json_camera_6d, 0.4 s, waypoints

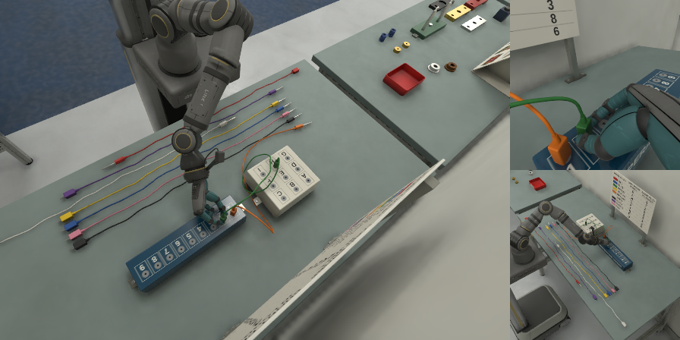R -89 125 702, 62 62 48, -42 78 -46, 5, tips 15 27 104, 15 51 105, 5 38 52. Base. Camera 747, 10 -48 -87
{"arm": {"position": [-0.089, 0.125, 0.702], "rotation": [0.660, -0.084, -0.747, -0.420, 0.783, -0.459], "gripper": 0.005, "thumb": [0.015, 0.027, 0.104], "index": [0.015, 0.051, 0.105], "middle": [0.005, 0.038, 0.052]}, "base": [0.000, 0.000, 0.000]}

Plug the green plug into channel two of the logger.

{"arm": {"position": [-0.089, 0.125, 0.704], "rotation": [0.661, -0.081, -0.746, -0.420, 0.784, -0.457], "gripper": 0.012, "thumb": [0.016, 0.022, 0.104], "index": [0.014, 0.056, 0.105], "middle": [0.005, 0.038, 0.052]}, "base": [0.000, 0.000, 0.000]}
